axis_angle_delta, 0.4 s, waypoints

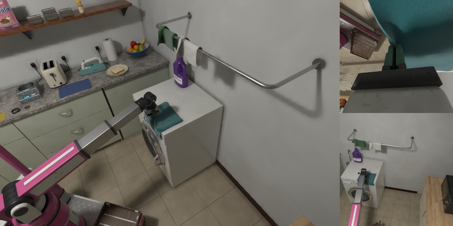R 453 741 889, -4 -4 -100, 70 71 -6, 4. Camera 915 -167 1860, -24 69 -68, 96 25 -9

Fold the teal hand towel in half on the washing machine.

position: 2.1 2.1 1.8; rotation: -0.71 0.70 0.00 10.3; gripper: 0.7
